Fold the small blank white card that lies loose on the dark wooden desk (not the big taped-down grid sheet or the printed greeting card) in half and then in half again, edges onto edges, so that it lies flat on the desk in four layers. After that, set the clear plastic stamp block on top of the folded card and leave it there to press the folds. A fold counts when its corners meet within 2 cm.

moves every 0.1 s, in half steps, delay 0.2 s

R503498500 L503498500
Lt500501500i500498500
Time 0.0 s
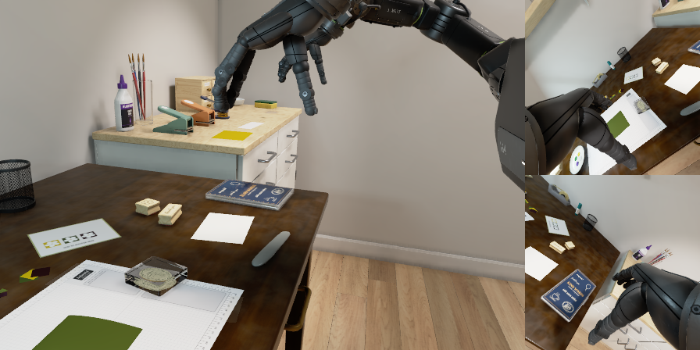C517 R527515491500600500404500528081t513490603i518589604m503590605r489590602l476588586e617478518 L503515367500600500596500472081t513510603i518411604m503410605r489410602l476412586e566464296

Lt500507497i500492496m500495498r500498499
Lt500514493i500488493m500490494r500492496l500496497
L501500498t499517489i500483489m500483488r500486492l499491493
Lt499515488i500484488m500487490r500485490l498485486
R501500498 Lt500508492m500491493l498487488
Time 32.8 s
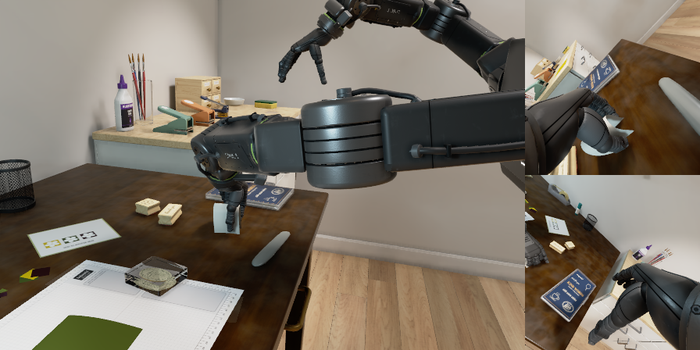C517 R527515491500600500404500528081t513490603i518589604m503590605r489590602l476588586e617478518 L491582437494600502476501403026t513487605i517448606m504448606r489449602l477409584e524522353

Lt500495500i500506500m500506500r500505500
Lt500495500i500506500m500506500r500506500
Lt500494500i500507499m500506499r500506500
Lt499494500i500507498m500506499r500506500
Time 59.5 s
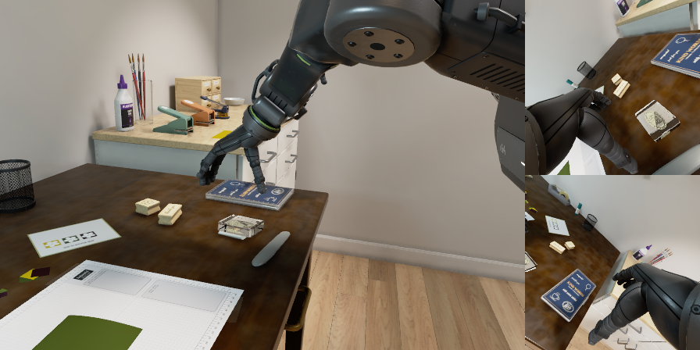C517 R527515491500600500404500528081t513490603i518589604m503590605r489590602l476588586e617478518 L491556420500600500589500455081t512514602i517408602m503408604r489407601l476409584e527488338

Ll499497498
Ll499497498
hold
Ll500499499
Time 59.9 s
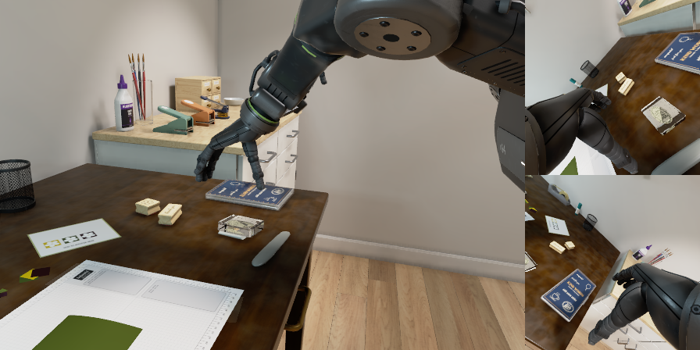C517 R527515491500600500404500528081t513490603i518589604m503590605r489590602l476588586e617478518 L491554417500600500589500455081t512514602i517408602m503408604r489407601l477411585e528487335

L501500496
L499500494
Ll499497498
Ll499497498
L501498498
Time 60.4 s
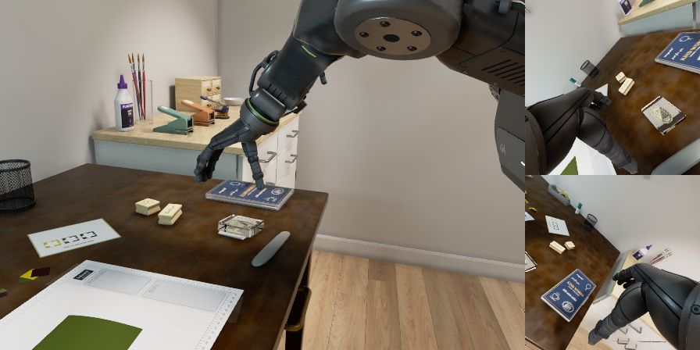C517 R527515491500600500404500528081t513490603i518589604m503590605r489590602l476588586e617478518 L490554416500600500589500455081t512514602i517408602m503408604r489407601l477411585e528487335

Ll500499499
hold
hold
hold
Ll499497498
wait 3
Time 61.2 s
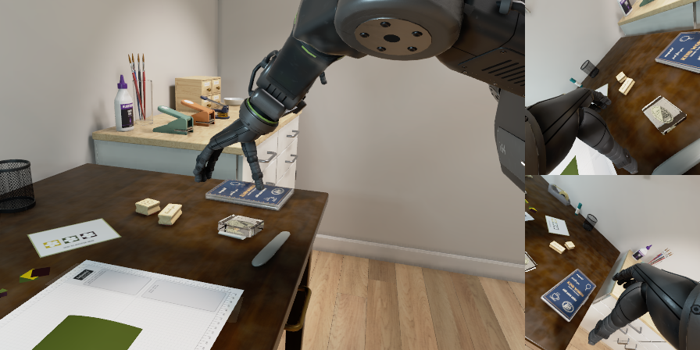C517 R527515491500600500404500528081t513490603i518589604m503590605r489590602l476588586e617478518 L490554416500600500589500455081t512514602i517408602m503408604r489407601l477411585e528487335

Ll500499499
hold
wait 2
Ll499497498
hold
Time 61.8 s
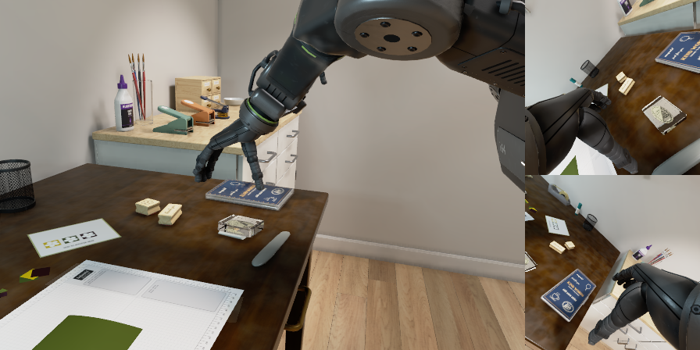C517 R527515491500600500404500528081t513490603i518589604m503590605r489590602l476588586e617478518 L490554416500600500589500455081t512513602i517408602m503408604r489407601l477411585e528487335

hold
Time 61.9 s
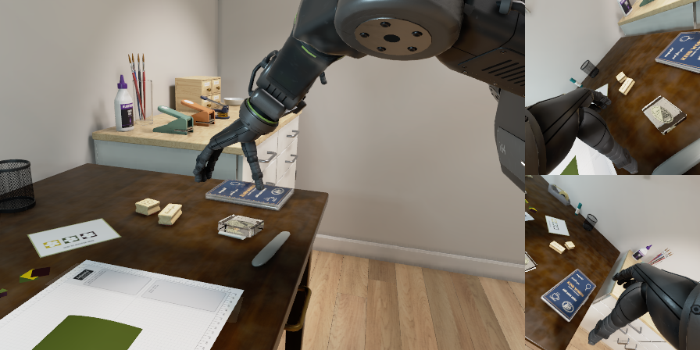C517 R527515491500600500404500528081t513490603i518589604m503590605r489590602l476588586e617478518 L490554416500600500589500455081t512513602i517408602m503408604r489407601l477411585e528487335

Ll500499499
hold
hold
Ll499498498
done
